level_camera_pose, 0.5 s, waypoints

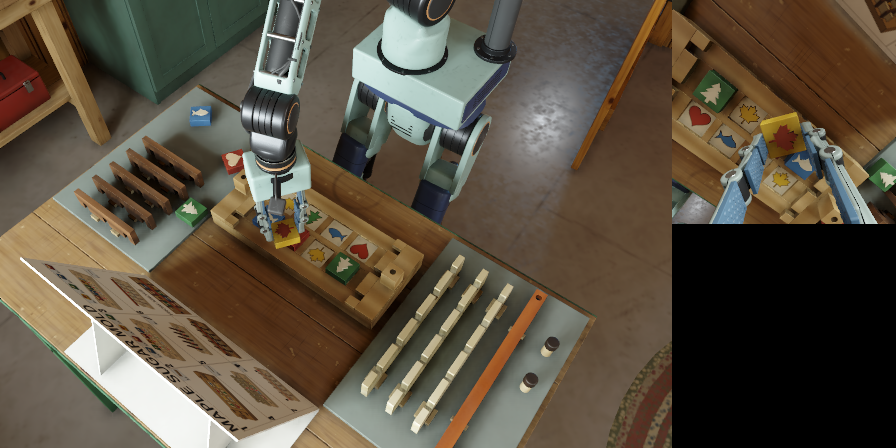R -88 883 608, 0 100 0, -95 0 -32, 45. Base. Camera 999, 1 82 57, 100 -1 0
R478721402500600500405500468045 B500500500

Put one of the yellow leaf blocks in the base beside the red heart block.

R491728400500600500435500424037
